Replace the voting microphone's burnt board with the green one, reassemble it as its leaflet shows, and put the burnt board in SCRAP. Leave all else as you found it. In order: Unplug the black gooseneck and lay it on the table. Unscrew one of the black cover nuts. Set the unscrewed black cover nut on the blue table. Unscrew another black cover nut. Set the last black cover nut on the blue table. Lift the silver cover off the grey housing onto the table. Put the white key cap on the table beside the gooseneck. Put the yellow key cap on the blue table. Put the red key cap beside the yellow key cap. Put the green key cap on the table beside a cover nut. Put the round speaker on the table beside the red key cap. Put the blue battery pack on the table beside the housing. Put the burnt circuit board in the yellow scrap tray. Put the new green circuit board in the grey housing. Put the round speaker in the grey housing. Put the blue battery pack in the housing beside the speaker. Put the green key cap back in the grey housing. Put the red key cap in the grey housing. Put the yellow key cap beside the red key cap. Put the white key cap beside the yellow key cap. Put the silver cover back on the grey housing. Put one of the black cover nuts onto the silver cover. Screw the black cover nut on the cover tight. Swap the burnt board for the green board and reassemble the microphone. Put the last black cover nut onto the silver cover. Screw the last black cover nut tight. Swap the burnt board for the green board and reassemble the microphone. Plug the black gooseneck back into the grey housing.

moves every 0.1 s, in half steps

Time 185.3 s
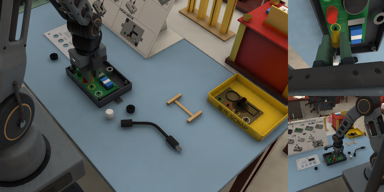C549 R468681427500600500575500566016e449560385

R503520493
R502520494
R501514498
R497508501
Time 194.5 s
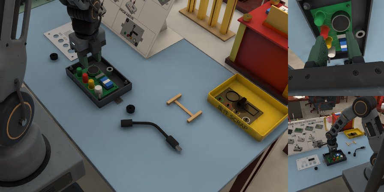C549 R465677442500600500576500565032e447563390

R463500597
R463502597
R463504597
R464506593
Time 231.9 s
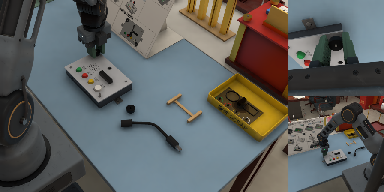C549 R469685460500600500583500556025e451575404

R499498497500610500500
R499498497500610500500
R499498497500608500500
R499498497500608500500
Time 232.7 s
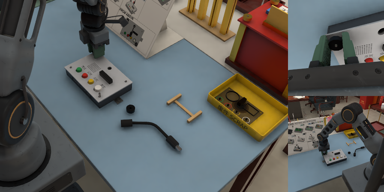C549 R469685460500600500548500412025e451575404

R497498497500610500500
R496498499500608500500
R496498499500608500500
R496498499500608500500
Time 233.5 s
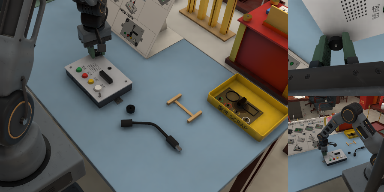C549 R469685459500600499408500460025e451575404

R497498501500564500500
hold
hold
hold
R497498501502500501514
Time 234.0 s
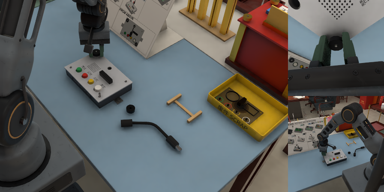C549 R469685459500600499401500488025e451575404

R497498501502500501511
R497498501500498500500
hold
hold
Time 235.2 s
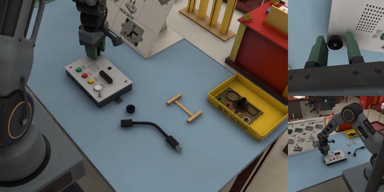C549 R469685459500600500454500411036e451574404

R500500500500390500500
R500500500500392500500
R500500500500392500500
R500500500500392500500
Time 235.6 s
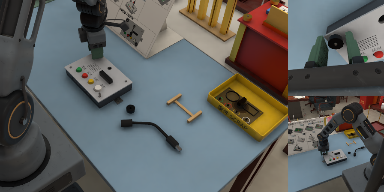C549 R468685459500600500544500410036e451574404

R500500500500390500500
R500500500500392500500
R500500500500392500500
R500500500500392500500
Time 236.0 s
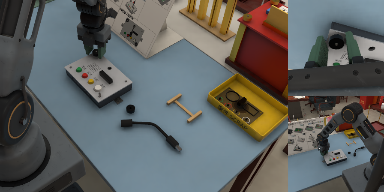C549 R468685459500600500593500462036e451574404

R500500500500392500500
R500500500500392500500
R500500500501390498500
R502500501501390498500
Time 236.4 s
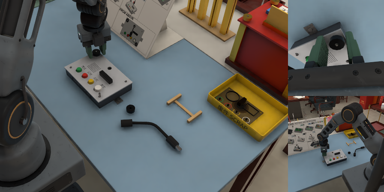C549 R468685459499600500590501543036e451574404

R500498500500390500500
R501500498500392500500
R501500498500392500500
R500500500500392500500
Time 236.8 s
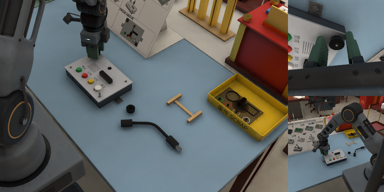C549 R469685459500600500528500596036e451574404

R500500500500392500500
R500500500500416500500
R500500500500460500500
hold
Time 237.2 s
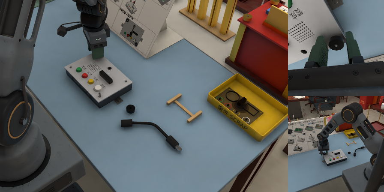C549 R468685459500600500461500592036e451574404

hold
R500500500500502500464
hold
hold
hold
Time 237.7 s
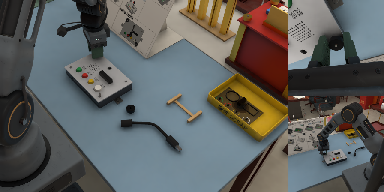C549 R468685459500600500461500592028e451575404

hold
hold
R500498500500524500500
R500498500500568500500
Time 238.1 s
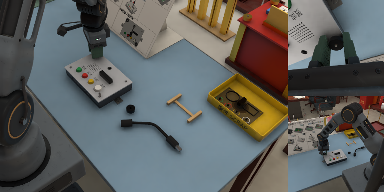C549 R468685459500600500468500595027e451574404

R500498500500598500500
R501498498500608500500
R501498498500610500500
R501498498500608500500
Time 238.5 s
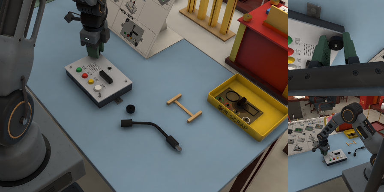C549 R468685460500600500544500590027e451574404

R501498498500608500500
R499498497500610500500
R500498496500608500500
R500498496500608500500
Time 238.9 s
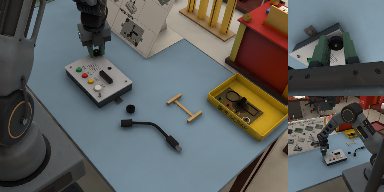C549 R469685460500600500596500528027e451574404

R500498496500610500500
R500498496499608502500
R498498495499608502500
R497498497499610502500
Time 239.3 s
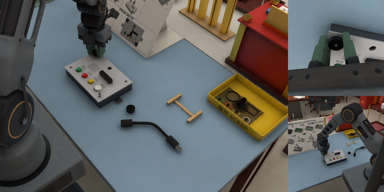C549 R469685460500600500585500448027e451574404

R497498497499608502500
R497498497499608502500
R497498497499608502500
R497498497499610502500
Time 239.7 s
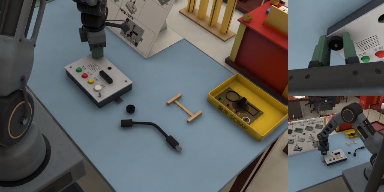C549 R469685460500600500519500402027e451575404

R496498499499610502500
R496498499502610501500
R498498499500584500500
R499498497500540500500
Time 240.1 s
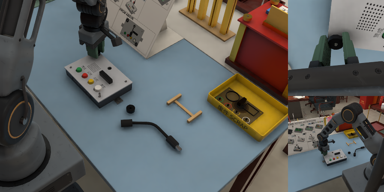C549 R469685460500600500447500415025e451575404

hold
hold
R499498497500500500515
hold
hold
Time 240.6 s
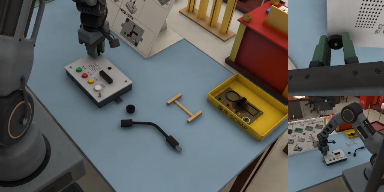C549 R468685460500600500443500418028e451574404

hold
hold
hold
R500498500
R501482498
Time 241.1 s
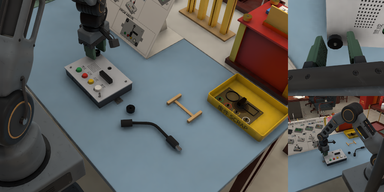C549 R468685459500600500443500418040e451574404

R504468495500494500500
R516462476500468500500
R528466455500440500500
R535476441500424500500
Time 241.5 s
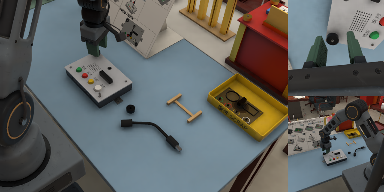C549 R471679456500600500458500409040e451569397

R538486435498416499500
R538492435498414499500
R539494436500414500500
R539498436500414500500
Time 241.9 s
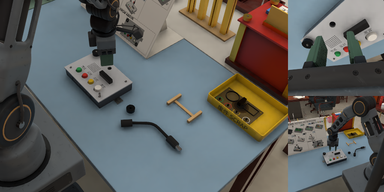C549 R479676441500600500520500402040e454564389

R538500435498412499500
R538500435498414499500
R538500435500414500500
R538504435500414500500
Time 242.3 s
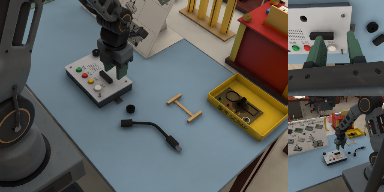C549 R488675425499600500581501441040e457561382

R538506435499414497500
R539510436499412497500
R537516437498416499500
R529534451500434500500
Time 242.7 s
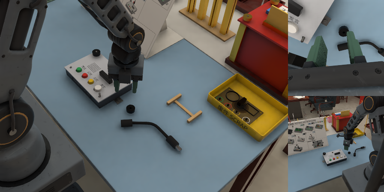C549 R496678411500600500600500503040e461560376

R519550467500454500500
R511552483498476499500
R502540494
R500522500
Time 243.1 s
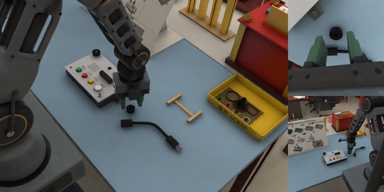C549 R499688406499600500597501524040e468565380

hold
hold
hold
R500510500
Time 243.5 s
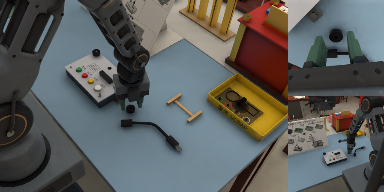C549 R499689407500600500597500524040e468565380

R500522500
R501526498
R501522498501500498460
R500512500
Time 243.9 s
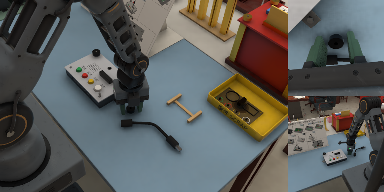C549 R499694406500600500597500524040e471568382

hold
R500500500
hold
hold
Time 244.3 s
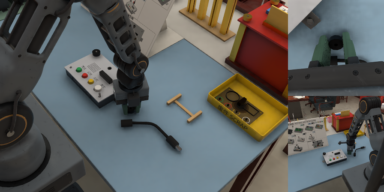C549 R499694406500600500597500524026e471568383

R500498500
R500482500
R500460500
R500438500
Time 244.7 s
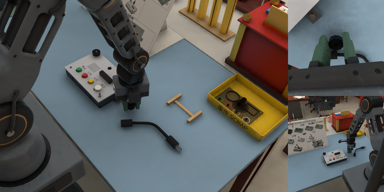C549 R499688406500600500597500524026e469566380

R498428499499494502500
R486440503499466502500
R471456508500434500500
R462474511500416500500
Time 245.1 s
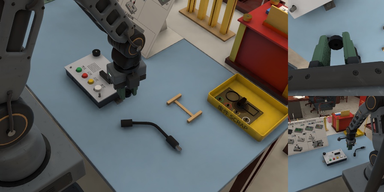C549 R495676408500600500583500555026e459559374

R458486510500408500500
R458494510500406500500
R460498510500406500500
R460500510500404500500
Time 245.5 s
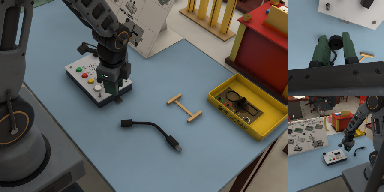C549 R486675410500600500526500597026e454556373

R460502510499406502500
R460504508500410500500
R463510507500416500500
R472516506500436500500
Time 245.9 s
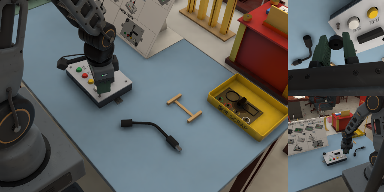C549 R477677412500600500461500592026e451556374

R481518506499458502500
R491512501499480502500
R498504499502494501500
R500500500
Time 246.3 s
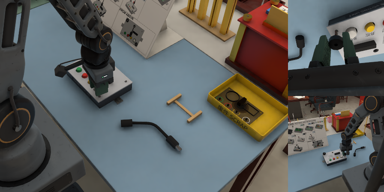C549 R476679412500600500449500586026e451557376

hold
hold
R504504501
R506508502
R504510501
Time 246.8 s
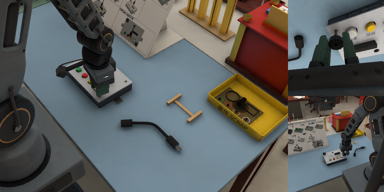C549 R476680412500600500449500586026e452557377

R500510500
R498508499
R496506499
R496504499
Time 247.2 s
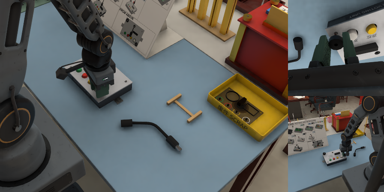C549 R476681412500600500449500586026e453558378

R496504499
R498508499
R500514500
R500520500
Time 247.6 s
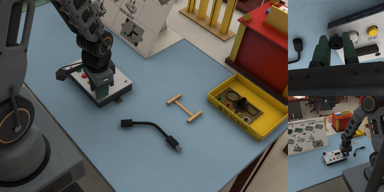C549 R476682412500600500449500586026e453558379

R502518501
hold
R502504501
hold
hold
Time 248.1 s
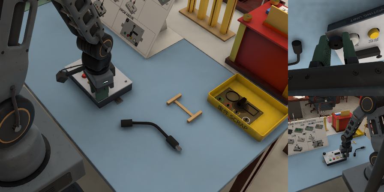C549 R476684412500600500449500586025e454559380

R502504501500546500500
R502504501500592500500
R502504501500608500500
R502504501499610502500
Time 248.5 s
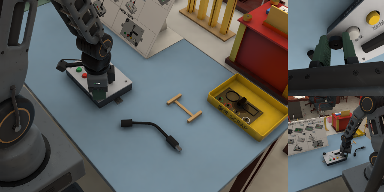C549 R476684412500600501501499600025e454559380

R502504501499610502500
R502504501499610502500
R502504501500610500500
R502504501500610500500
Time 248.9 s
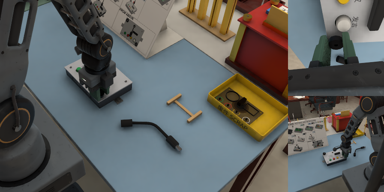C549 R476684412500600500567500574025e454559380

R502504501500610500500
R502504501502610501500
R502504501502610501500
R502504501502610501500
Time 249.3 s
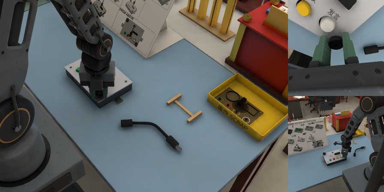C549 R476684412500600500600500500025e454559380

R502504501500610500500
R502504501500612500500
R502504501502612501500
R502504501502610501500
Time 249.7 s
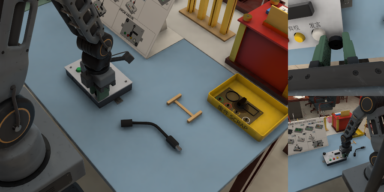C549 R476684412500600500559500419025e454559380

R502504501500610500500
R502504501501610498500
R502504501501610498500
R502504501500610500500
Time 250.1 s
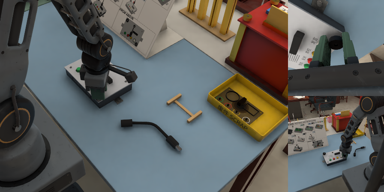C549 R476684412500600500491500400025e454559380

R502504501500610500500
R502504501501610498500
R502504501501610498500
R502504501500610500500
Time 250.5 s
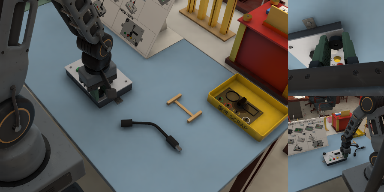C549 R476684412500600500414500448025e454559380

R502504501500612500500
R502504501500604500500
R502504501500564500500
hold
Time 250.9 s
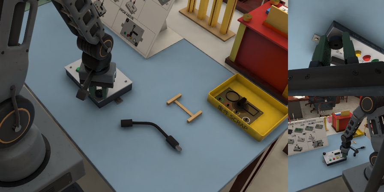C549 R476684412499600500401499512025e454559380

hold
hold
R502504501498500499514
R502504501498500499511
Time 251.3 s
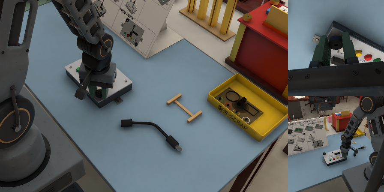C549 R476684412499600500401499516025e454559380

hold
hold
hold
hold
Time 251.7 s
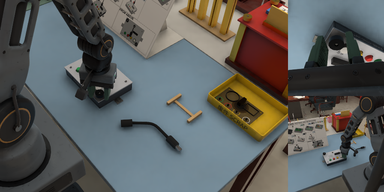C549 R476685412500600500401500516036e455560381

hold
R500498500
R500498500500476500500
R500500500500432500500
R500500500500402500500
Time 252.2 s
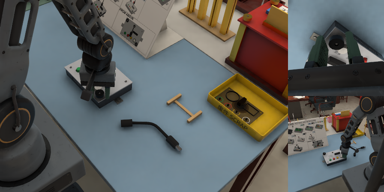C549 R476685412500600500400500492036e454560381

R500500500500392500500
R500500500500392500500
R500500500500392500500
R500500500500390500500
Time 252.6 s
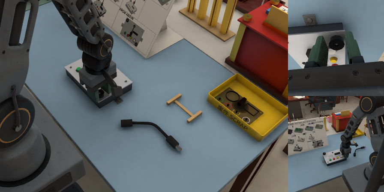C549 R476685412500600500439500421036e454560381

R500500500500392500500
R500500500500392500500
R500500500500392500500
R500500500500390500500
